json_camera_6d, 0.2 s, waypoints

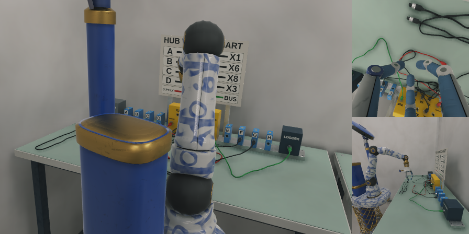R 79 48 1089, 15 92 37, -79 -12 60, 28, tips 0 -22 147, 19 11 147, -19 11 147. Base. Camera 545, 6 -95 -31
{"arm": {"position": [0.079, 0.048, 1.089], "rotation": [-0.591, 0.383, -0.710, -0.793, -0.117, 0.597], "gripper": 0.028, "thumb": [0.000, -0.022, 0.147], "index": [0.019, 0.011, 0.147], "middle": [-0.019, 0.011, 0.147]}, "base": [0.000, 0.000, 0.000]}

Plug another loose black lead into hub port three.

{"arm": {"position": [0.067, 0.063, 1.063], "rotation": [-0.230, 0.354, -0.907, -0.961, 0.063, 0.268], "gripper": 0.028, "thumb": [0.000, -0.022, 0.147], "index": [0.019, 0.012, 0.146], "middle": [-0.020, 0.011, 0.146]}, "base": [0.000, 0.000, 0.000]}
